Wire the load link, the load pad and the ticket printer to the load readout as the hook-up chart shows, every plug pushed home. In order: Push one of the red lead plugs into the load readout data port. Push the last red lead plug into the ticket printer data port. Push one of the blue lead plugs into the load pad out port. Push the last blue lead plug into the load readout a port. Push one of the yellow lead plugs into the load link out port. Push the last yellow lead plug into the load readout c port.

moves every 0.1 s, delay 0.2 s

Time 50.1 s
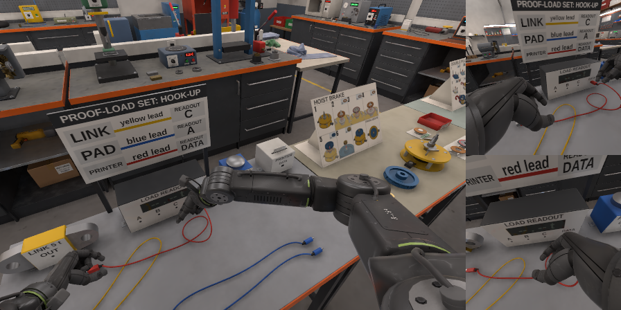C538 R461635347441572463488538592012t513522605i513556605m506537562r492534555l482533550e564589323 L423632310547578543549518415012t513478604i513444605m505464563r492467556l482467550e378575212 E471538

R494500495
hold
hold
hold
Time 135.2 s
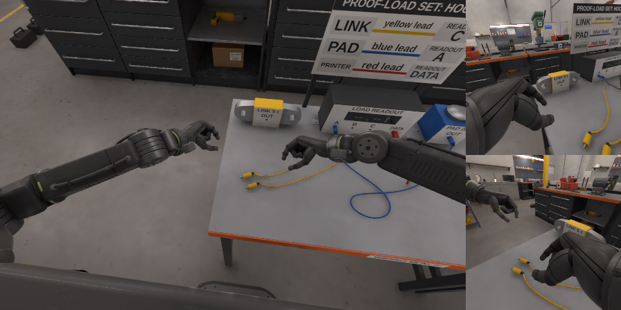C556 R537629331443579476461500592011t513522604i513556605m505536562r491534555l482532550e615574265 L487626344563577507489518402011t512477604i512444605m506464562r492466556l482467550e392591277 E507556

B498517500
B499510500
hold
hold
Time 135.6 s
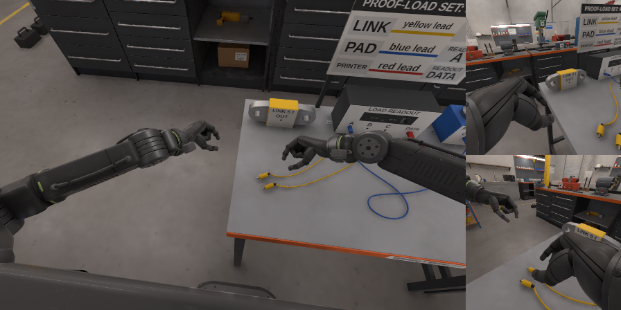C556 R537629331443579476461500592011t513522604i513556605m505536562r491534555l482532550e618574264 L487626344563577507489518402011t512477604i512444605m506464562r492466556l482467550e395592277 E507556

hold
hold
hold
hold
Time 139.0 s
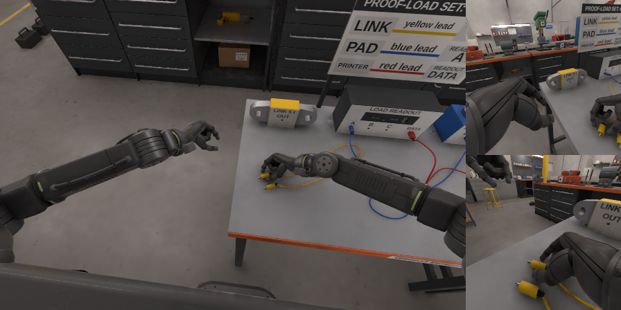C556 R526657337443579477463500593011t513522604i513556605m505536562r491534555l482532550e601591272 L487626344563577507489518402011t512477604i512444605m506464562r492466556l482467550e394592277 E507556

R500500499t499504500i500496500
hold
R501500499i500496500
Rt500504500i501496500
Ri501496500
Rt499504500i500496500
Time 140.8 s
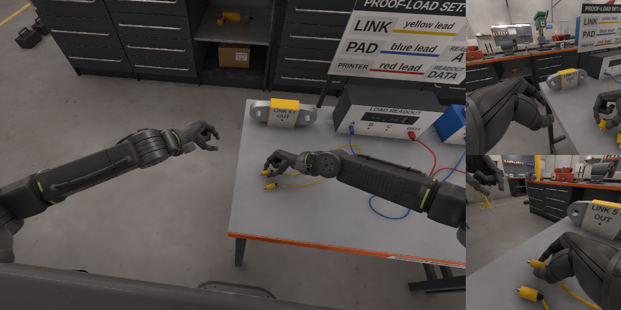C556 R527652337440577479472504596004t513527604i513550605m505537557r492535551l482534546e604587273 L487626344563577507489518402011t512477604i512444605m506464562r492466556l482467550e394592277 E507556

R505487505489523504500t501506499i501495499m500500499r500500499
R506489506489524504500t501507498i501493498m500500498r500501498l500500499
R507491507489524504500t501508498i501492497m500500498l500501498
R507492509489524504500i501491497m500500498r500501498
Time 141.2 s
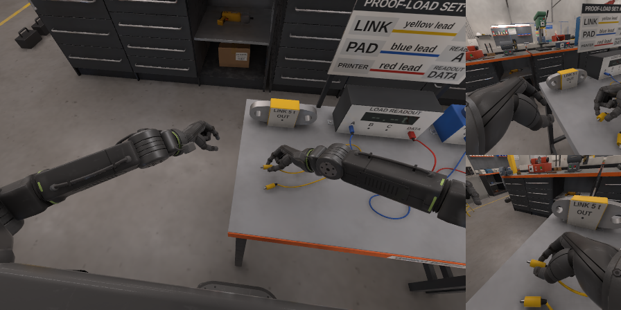C556 R528648339434573485495516599003t513528604i514550605m505537557r492535550l482534546e606584272 L487626344563577507489518402011t512477604i512444605m506464562r492466556l482467550e394592277 E507556

R507493509489524505500t501509497m500501498r500501498e498509495
R506494510490524505500t501510497i501491497l500500499e497509497
R507495510490524506500e496509498
R507497510490523506500t501508497m500500499e494509499
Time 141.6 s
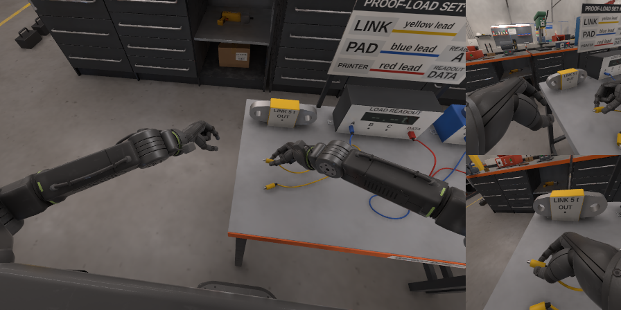C556 R530645342427569495520528594003t513528604i513550605m505537554r492536548l481535544e606588269 L487626344563578507489518402011t512477604i512444605m506464562r492466556l482467550e394591277 E507556

R508498511490523506500t500507498i501492498e493509499
R508498512491523506500t501506498i501494498e492509501
R508499512491523507500t501508498i501492497e492509501
R507499513491524507500t501506499i501493498e491509502
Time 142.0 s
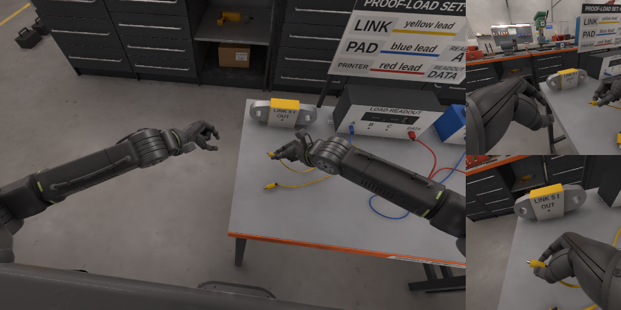C556 R532644346423564506540540582003t513528604i513550605m505538553r492536547l481535543e605590268 L487626344563577507489518402011t512477604i512444605m506464562r492466556l482467550e394592277 E507556

R508501513491524507500t501508498e490509503
R508501513492524507500t501505499i501496499m500500501r500500501e489509503
R507502513492523508500i501494498m500500502r500499501l501500501e489509504
R507502513492523508500t501504499i501496499r500499502e488509505
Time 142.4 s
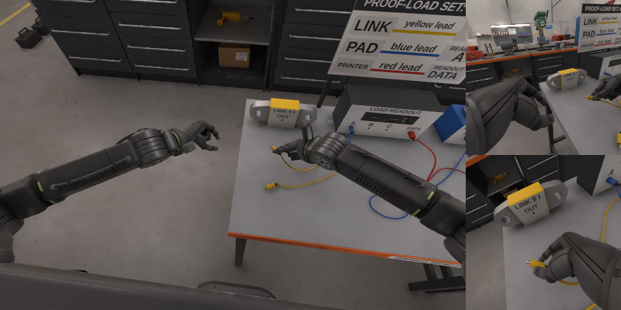C556 R535644351422559521556552564003t513528604i513550605m505538553r492536547l481535543e602593269 L487626344563578507489518402011t512477604i512444605m506464562r492466556l482467550e394591277 E507556

R506503514492523509500i500495499m500499502l501499502e487509506
R507503515493523509500t500504499i500496499e485509506
R506504516493523509500t500505499i500494498e484508507
R507504517494524509500t500506498i501493497e484508508
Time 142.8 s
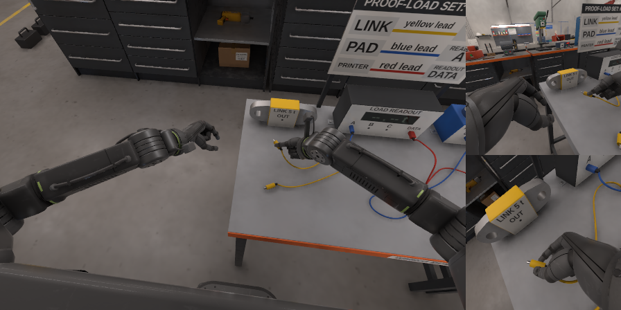C556 R537645356424554535565563543003t513528604i513550606m505537555r492535549l482534545e599596270 L487626344563578507489518402011t512477604i512444605m506464562r492466556l482467550e394591277 E507556

R506504517494524509500t501508498m500501499r500500499l500501499
R507505518494524509500t501509497i501492497
R506505519494523509500t501510497i501491497m500501498r500501498
R506505520495523510500l500501499
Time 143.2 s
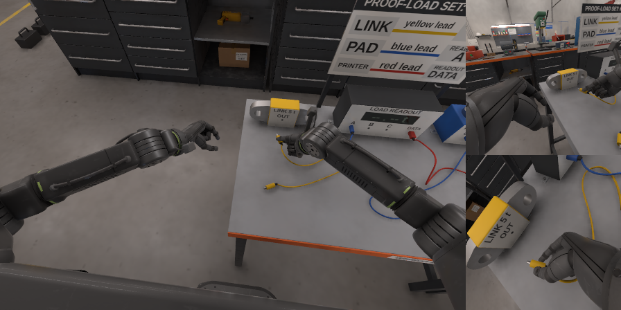C556 R539646363430550551566572521003t513528604i513550605m506537555r492535549l482534544e594598272 L487626344563578507489518402011t512477604i512444605m506464562r492466556l482467550e394591277 E507556

R505505520495522509500
R505505519496520508500m500500499
R504505518497515506500
R503504517
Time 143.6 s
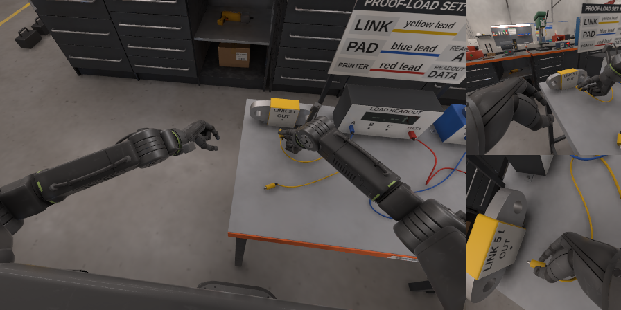C556 R541647369438547562562579503003t513528604i513550605m506538554r492536548l482535543e588601275 L487625344563578507489518402011t512477604i512444605m506464562r492466556l482467550e394591277 E507556

R502502514500504502500
hold
Rt501508498i501492498
Rt501505499i501495499
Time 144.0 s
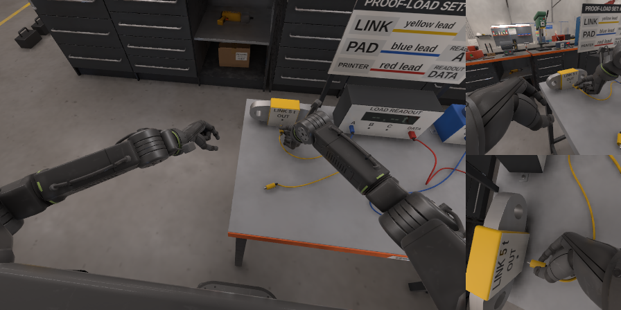C556 R542649376443545569557582493003t513528604i513550605m506538553r492536547l482535543e582601279 L487625344563577507489518402011t512477604i512444605m506464562r492466556l482467550e394591276 E507556

Rt501503499i501496499m500499502r500499501l500499501
Rm500499503r500499502
Rl501499502
Rm500500502
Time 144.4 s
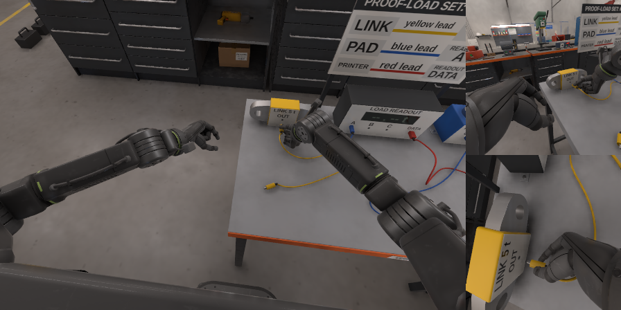C556 R542649376444545569557582493003t513528604i513550605m506537554r492536548l482535544e582601279 L487625344563577507489518402011t512477604i512444605m506464562r492466556l482467550e394591277 E507556

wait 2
R502499503499502500500t501506498i500495498
R503498506498504500500m500500499
R503498509t501507498i501494498l500500499
R502498509t501506499
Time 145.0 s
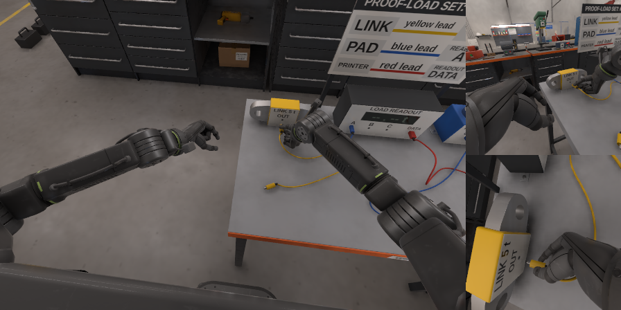C556 R542649376444545569557582492003t513528604i513550605m506537556r492535550l482534545e582601279 L487625344563577507489518402011t512477604i512444605m506464562r492466556l482467550e394591277 E507556

R502499508r500500499
R502499507
R502499505
R502500503
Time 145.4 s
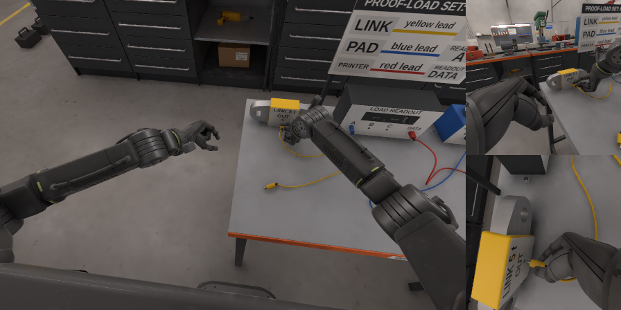C556 R543649379446546570556582489003t514528604i514550605m506537555r492535549l482534544e579599282 L487625344563577507489518402011t512477604i512444605m506464562r492466556l482467550e394591276 E507556

hold
hold
hold
R500499501t502508497i501491497m500501499
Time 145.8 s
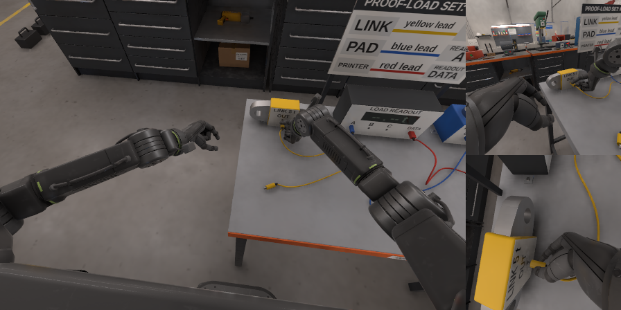C556 R543649381446546570556582489003t513528604i514550605m506537555r492535549l482534544e578599283 L487625344563577507489518402011t512477604i512444605m506464562r492466556l482467550e394591277 E507556

R500498502t502509497i501490497m500501498r499501499l500501499
R500498502t503511497i502489497
R500498503t503512496i502488496r500501499
Rt503513496i502487495m500500499
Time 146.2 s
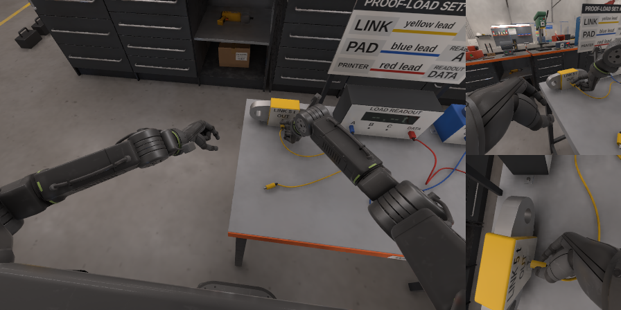C556 R543649382446546570557582489003t512528604i513550605m506538554r492535548l482534544e578599283 L487625344563577507489518402011t512477604i512444605m506464562r492466556l482467550e394591277 E507556

R500499502t503512496r500500499
hold
hold
R500499500t503509498i502490497
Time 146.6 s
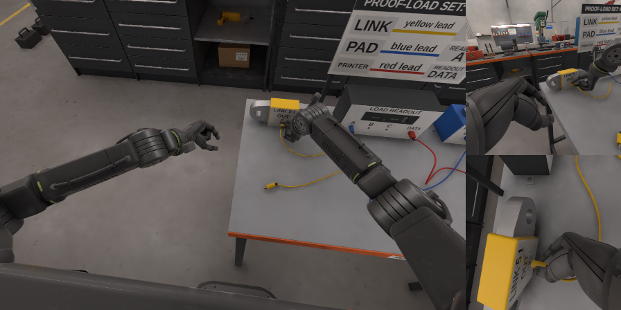C556 R544649382446546570556582489002t512529604i513550605m506538553r492536548l482535543e577598284 L487625344563577507489518402011t512477604i512444605m506464562r492466556l482467550e394591277 E507556

R499499498t501503499i500497499
Rt500499500i500501500
R498500498t500499500i500501500
R498501498t500498500i500501500
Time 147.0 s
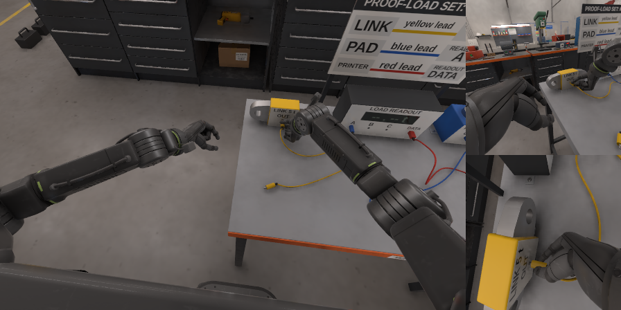C556 R544649382446546570556582489003t512529604i513550605m506538553r491536547l482535543e577598284 L487625344563577507489518402011t512477604i512444605m506464562r492466556l482467550e394591277 E507556

Rt500498500i500502500
Rt500497500
Rt500498500
R500499498i500502500m500500502r500498502l500500502
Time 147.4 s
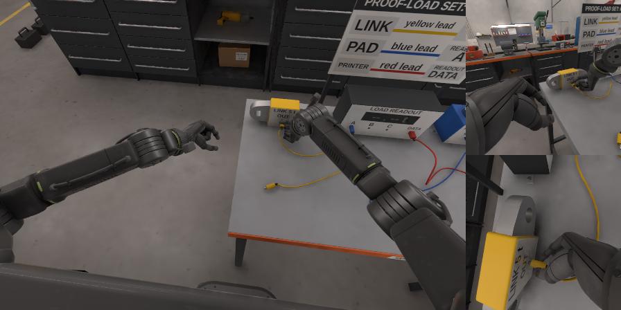C556 R543649382446546570557582489006t512526604i513552605m506538553r491536547l482535543e577599283 L487625344563577507489518402011t512477604i512444605m506464562r492466556l482467550e394591276 E507556

Rt501499500m500499506r500498505l500498504
Rm500499504r500498505l500499503
Rm500498504r500500502l501498503
Rm500499503r500500502l501499503
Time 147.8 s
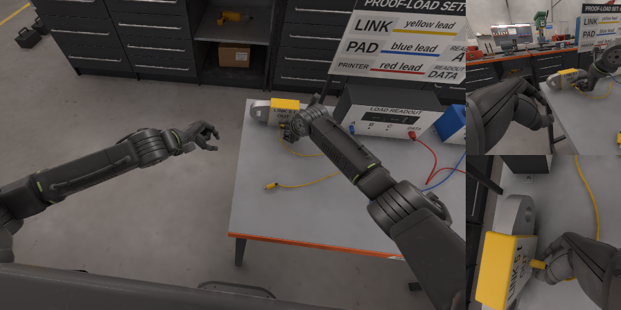C556 R543649381446546570557582489009t512524604i513555605m506537557r492534551l482534546e577599283 L487625344563577507489518402011t512477604i512444605m506464562r492466556l482467550e394591276 E507556

hold
R500500499r500500502
Rm499500502r500500502l500500501
R499501499
Re500496503
Rm500501501r500500501
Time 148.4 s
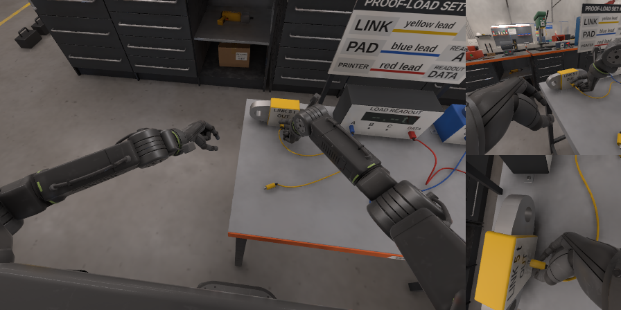C556 R543649382446546570556582489009t513524604i513555605m506536560r492534554l482533549e577599283 L487625344563577507489518402011t512477604i512444605m506464562r492466556l482467550e394591276 E507556

hold
R500499498
hold
hold
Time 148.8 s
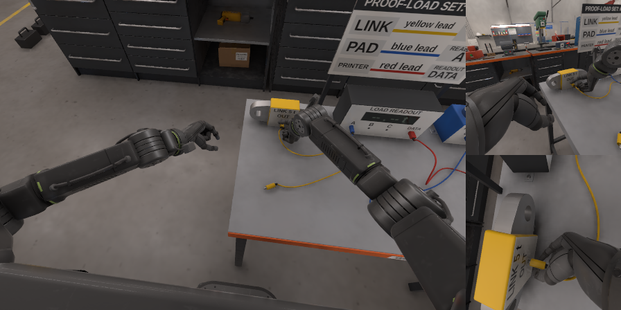C556 R543650382446546570556582489009t513524604i513555605m505536562r492534555l482533550e577598284 L487626344563577507489518402011t512477604i512444605m506464562r492466556l482467550e394591276 E507556

hold
Rt500504500i500495500
hold
Ri500494500
Rt500503500i501494500
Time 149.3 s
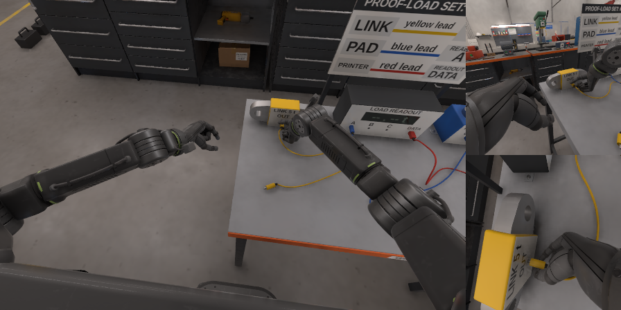C556 R542650381446546570556582489006t513526604i513553606m505536562r492534556l482533550e578598284 L487626344563577507489518402011t512477604i512444605m506464562r492466556l482467550e394591276 E507556

Rt500501500i500497499
Rt501508497i502491496m500500499r500500499l500500499
Rt502516494i503484493m500500497r500500497l500500498
Rt502520492i503480491l501500498
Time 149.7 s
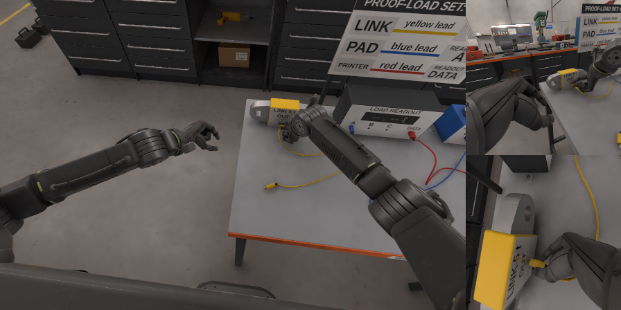C556 R542650381446546570556582489004t513527605i513550606m505537562r492534556l482533550e578598284 L487626344563577507489518402011t512477604i512444605m506464562r492466556l482467550e394591276 E507556

Rm500500497l501501498
Rm500500497r500500498l501501498
R501497501i499480491r500500498
R500496502m500500497r500500498l500500498
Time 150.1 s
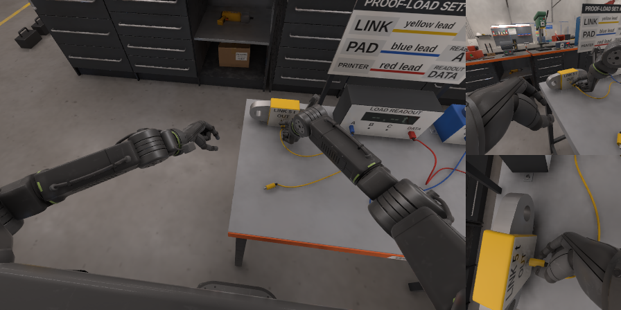C556 R542650381446547570557582489001t513530603i518549605m505537559r492534553l483533547e578598284 L487626344563577507489518402011t512477604i512444605m506464562r492466556l482467550e394591276 E507556

R500496504
R500497505t504517493m500500498r500500498l500500498
R500497506m500500498r500500498
R500497507
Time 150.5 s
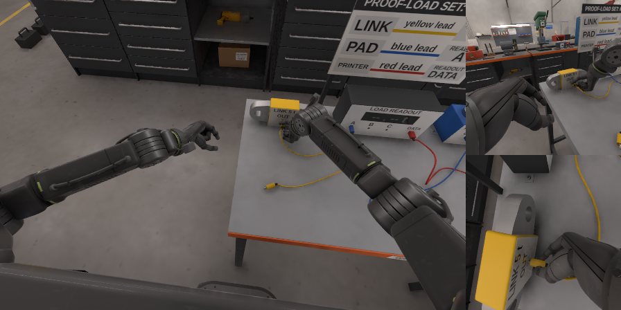C556 R543649382446547570557582489001t512529603i514550605m505537555r492534550l482533545e577598284 L487625344563577507489518402011t512477604i512444605m506464562r492466556l482467550e394591277 E507556

R500497507
R501498508t505517493m500501499r500501499l500501499
R501498507
hold
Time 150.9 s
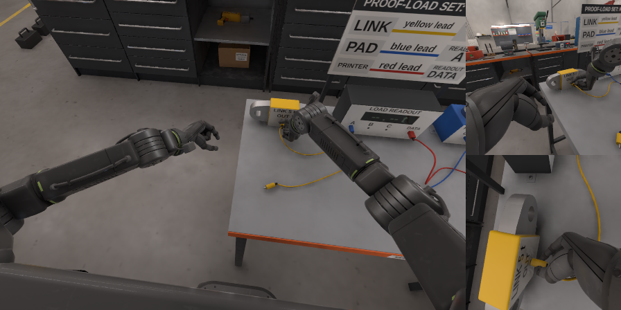C556 R543649384446547570557582489001t512530603i513550605m505537554r492534549l482534544e576597286 L487625345563577507489518402011t512477604i512444605m506464562r492466556l482467550e394592277 E507556

hold
Ri504480491r500501499l500501499
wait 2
R501499501t506514495i503482493r499501499
R501500498t506512496i503484494
R501500496t506511497i503485495
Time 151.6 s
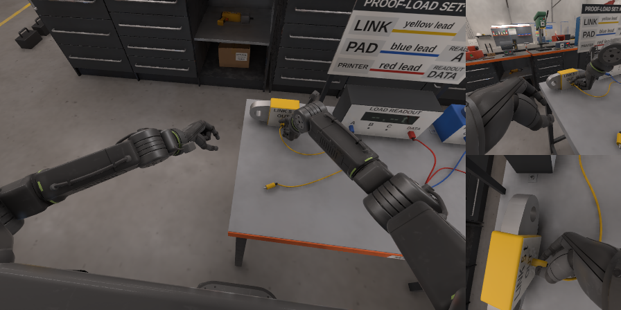C556 R543649384446547570557582489001t511530603i513550605m505538553r492535547l482535542e575597287 L487625345563577507489518402011t512477604i512444605m506464562r492466556l482467550e394592277 E507556

R501501494t505510497
Ri502487495
hold
Rt503509497i501491496
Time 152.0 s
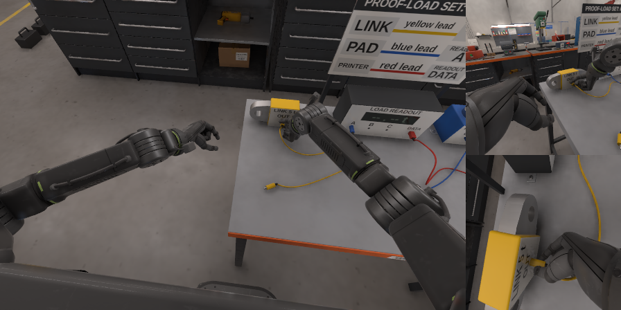C556 R543649383446546570557582489002t514528604i514549605m505538553r491536547l482535542e576597285 L487626344563577507489518402011t512477604i512444605m506464562r492466556l482467550e394591277 E507556

Rt502508498i501493498
Rt502510497i501492497
Rt502511497i501490497
Rt501506498i501495498
R501499498t500500499i501500500
Rt500499500i500501500
Rt500499500i500502500
Rt500498500i499502500
Rt500498500i499503500
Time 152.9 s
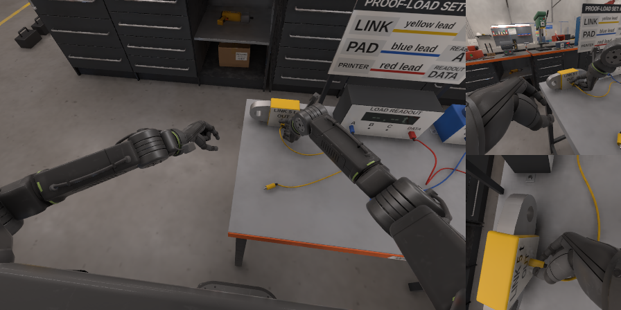C556 R543650382446546570557582489006t514526604i514551605m505538553r491536547l482535542e577598284 L487626344563577507489518402011t512477604i512444605m506464562r492466556l482467550e394591276 E507556

Rt500497500
Rt500498500i500503500m500500502r500499503l500499503
Rt499499500m500497504
Ri500502500m500499506r500499506l501498505
Rm500500503r500499503l500499502
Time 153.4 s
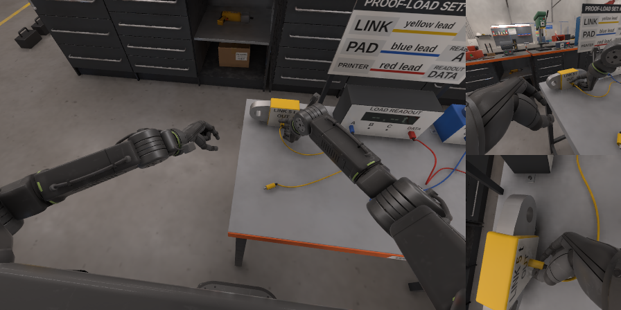C556 R543650382446546570557582489010t514523604i513554605m505538553r491536547l482535543e577598284 L487626344563577507489518402011t512477604i512444605m506464562r492466556l482467550e394591276 E507556

Rm500500502r500500502l501498503
R501499498m500500502r500500502
R502498497l501499502
R504496494m500500502
R507493490m500500502r500500502
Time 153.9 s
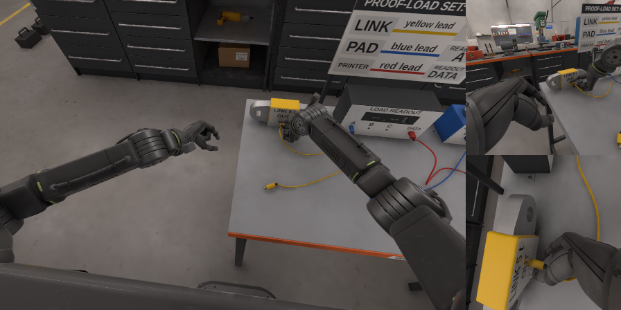C556 R543650382446546570556582489011t513523604i513556605m505536559r491534553l482532548e577598284 L487626344563577507489518402011t512477604i512444605m506464562r492466556l482467550e394591276 E507556

R510491486500499500500l500501501
R512489484501497499500
R511487483501492497500m500501501
R510486485503487495500
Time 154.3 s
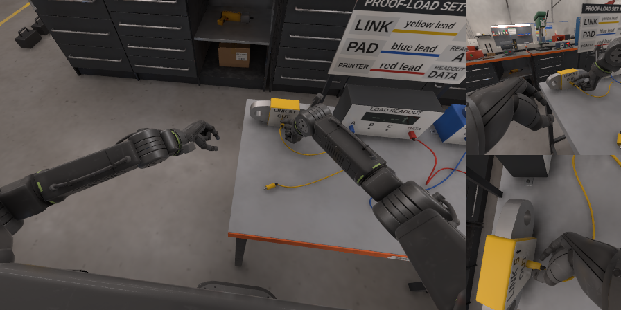C556 R545648380446546570557582489011t513523604i513556605m505536561r491534555l482532549e580598282 L487626344563577507489518402011t512477604i512444605m506464562r492466556l482467550e394591276 E507556

R508486485504482493500
R508485485505479491500
R506485484505478490500
R505486483505477490500
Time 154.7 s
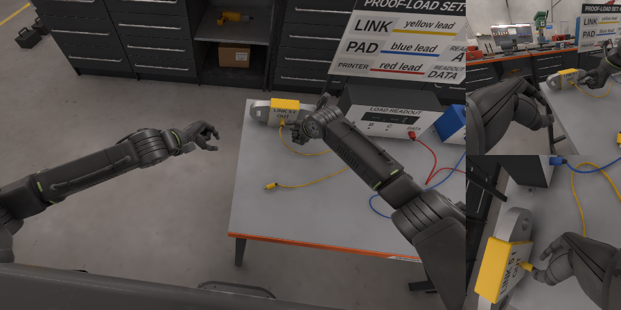C556 R548644376442547566560580496011t513523604i513556605m505537562r491534555l482533550e588598278 L487626344563577507489518402011t512477604i512444605m506464562r492466556l482467550e394591277 E507556

R504487483506477491500e523488491
R503488483506476491500
R502488483507477491500
R501489482507477492500
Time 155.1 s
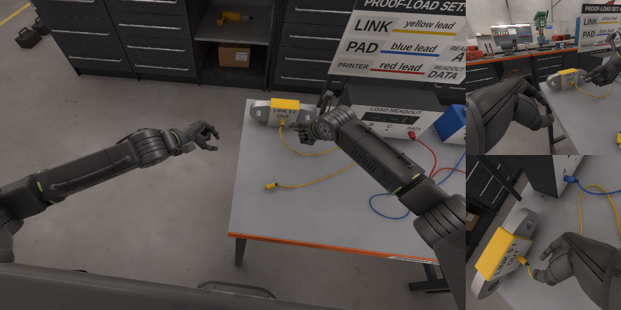C556 R549640370432551552567571519011t513523604i513556605m505537562r491534555l482533550e595595275 L487626344563577507489518402011t512477604i512444605m506464562r492466556l482467550e394591277 E507556

R501489481507477492500
R500490480507476492500
R499491479508476492500
R498491479508477492500
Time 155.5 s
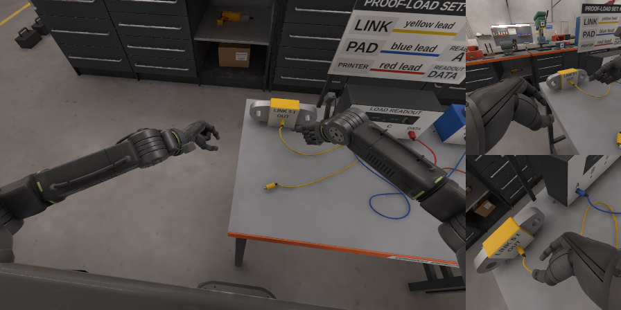C556 R550636364425555538566562541011t513523604i513556605m505537562r491534555l482533550e602592271 L487626344563577507489518402011t512477604i512444605m506464562r492466556l482467550e394591277 E507556

R498491478508477492500
R497492478508477493500
R496493477509477493500
R496495477509477494500
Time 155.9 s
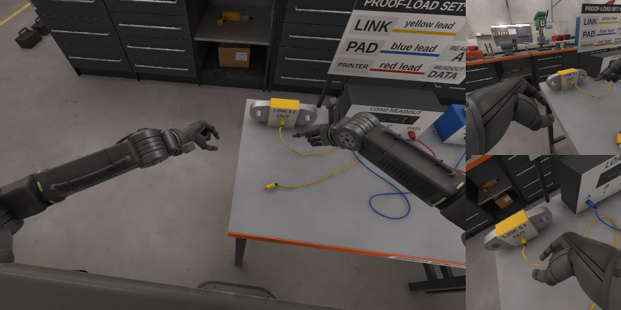C556 R549634357423559523558552562011t513523604i513556605m505537562r491534555l482533550e607589267 L487626344563577507489518402011t512477604i512444605m506464562r492466556l482467550e394591277 E507556

R495496476509477494500
R495497476509477494500
R494498475510477494500e511489491
R494499474510477494500
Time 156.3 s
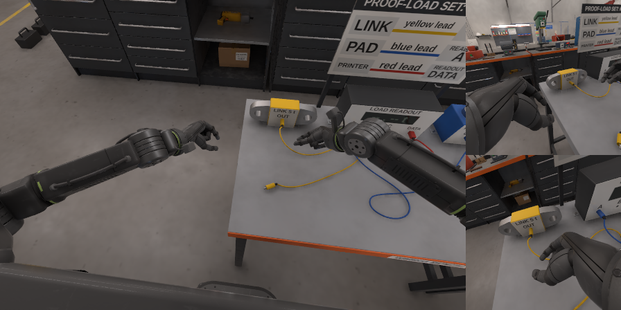C556 R548632350423564509544541580011t513523604i513556605m505537562r491534555l482533550e611586263 L487626344563577507489518402011t512477604i512444605m506464562r492466556l482467550e394591277 E507556

R493501473510477495500
R493501473510477495500
R493502473510477496500
R493503473510477496500
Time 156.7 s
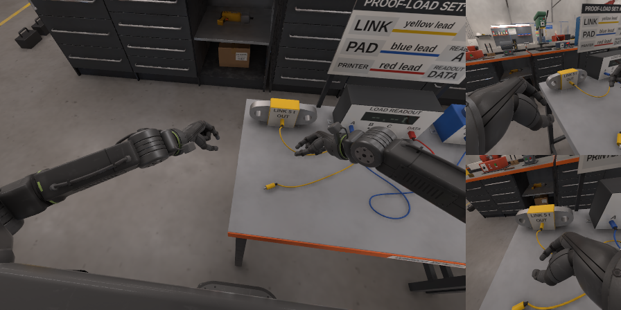C556 R546632342427568497524529593011t513523604i513556605m505537562r491534555l482533550e615583260 L487626344563577507489518402011t512477604i512444605m506464562r492466556l482467550e394591277 E507556

R493505474511477496500
R493507474511477497500
R493509475511477497500
R494511477511477497500
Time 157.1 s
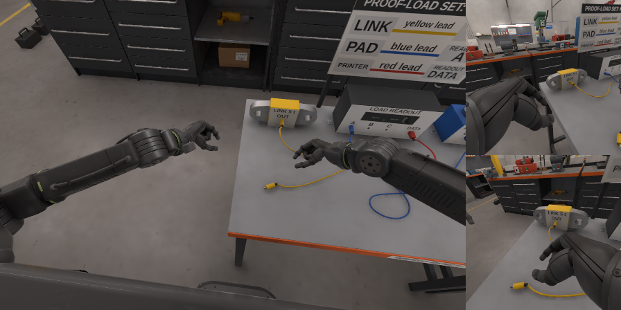C556 R545634333433573488500517599011t513523604i513556605m505537562r491534555l482533550e618581257 L487626344563578507489518402011t512477604i512444605m506464562r492466556l482467550e394591277 E507556

R495512480510478498500
R496512484509481498500
R497512489507485499500
R498513492
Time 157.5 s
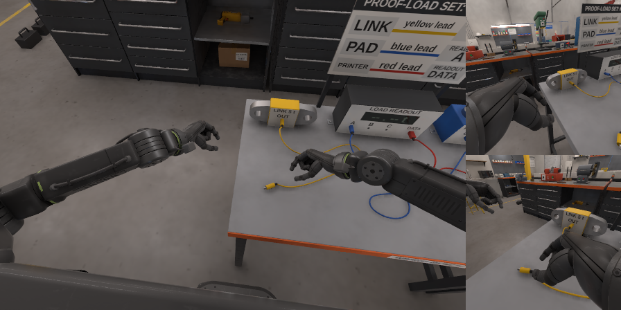C556 R543637326439577480476506597011t513523604i513556605m505537562r491534555l482533550e618581255 L487626344563578507489518402011t512477604i512444605m506464562r492466556l482467550e394591277 E507556

R499512495
hold
hold
R500501498
